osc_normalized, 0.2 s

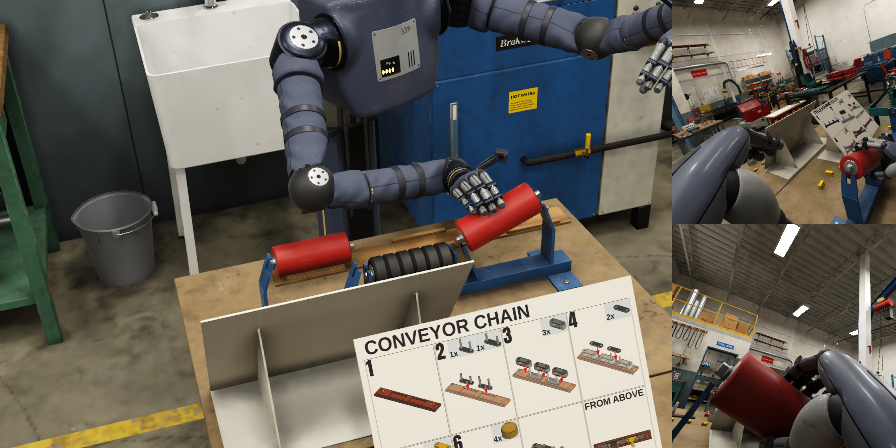R 597 -149 154, 91 -21 -34, 23 -42 88, 57, tips 16 11 124, 21 82 125, 4 83 125, -12 82 122, -27 79 109. L 656 161 335, -9 -62 -78, -50 71 -50, 96, tips 15 12 123, 21 -106 124, 4 -106 125, -13 -107 122, -28 -104 102. Camera 1650 -1204 1079, -71 47 -53, 58 81 -7

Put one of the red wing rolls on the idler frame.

[0.003, 0.002, 0.000, 0.000, 0.000, 0.000, 0.14, 0.000, 0.000, 0.000, 0.000, 0.000, 0.000, 0.000, 0.000, 0.000, 0.000, 0.000, 0.000, 0.000, 0.000, 0.000, 0.000, 0.000, 0.000, 0.000, 0.000, 0.000, -1.00, 0.000, 0.000, 0.000, 0.000, 0.000, 0.000, 0.000, 0.000, 0.000, 0.000, 0.000, 0.000, 0.000, 0.000, 0.000]
